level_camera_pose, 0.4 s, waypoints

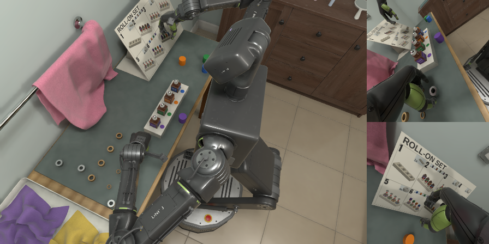R -18 853 952, 0 100 -1, -77 0 64, 33, tips 15 23 124, 23 71 125, 6 71 125, -10 41 66, -21 39 60. L -101 1008 435, -8 100 2, -16 0 -99, 27, tips 15 -18 125, 15 -77 125, 6 -43 74, -10 -40 66, -22 -39 60. Base. Camera 1836, 5 87 49, 100 -6 0
R495713488500600499423500564033t500500500i500500500m500500500r500500500l500500500 L475752359492600502484500401027t500500500i500500500m500500500r500500500l500500500 B500500500

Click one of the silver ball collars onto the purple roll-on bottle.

Rm500500501l500499500 L474757359492600502484500401027l500500499
